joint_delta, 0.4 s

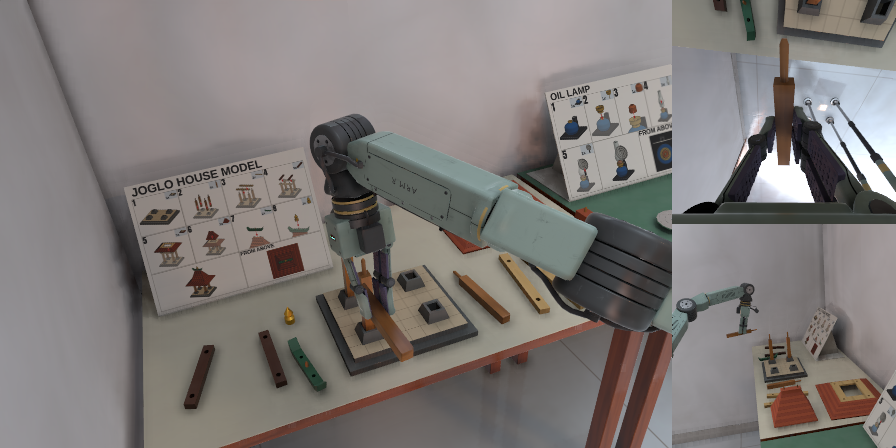R joints -67 123 109 54 58 109 20, 651 403 247, -24 1 -97, -4 -100 0, 19. Torso joints 603. Base. Camera 115 672 768, 78 -32 -53, -44 -89 -10

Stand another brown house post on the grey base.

R498493324458541440468481 B500500500
